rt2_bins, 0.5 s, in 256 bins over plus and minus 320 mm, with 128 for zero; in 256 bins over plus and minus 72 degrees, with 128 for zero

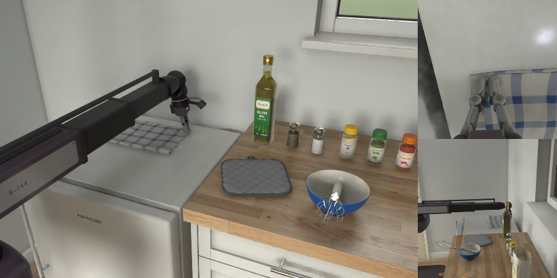R 931 -58 17, 2 -19 -98, -100 -1 -2, 3. Camera -261 -678 655, 82 36 -45, 40 -92 -1

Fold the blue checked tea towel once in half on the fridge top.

0 128 128 128 128 128 128 185
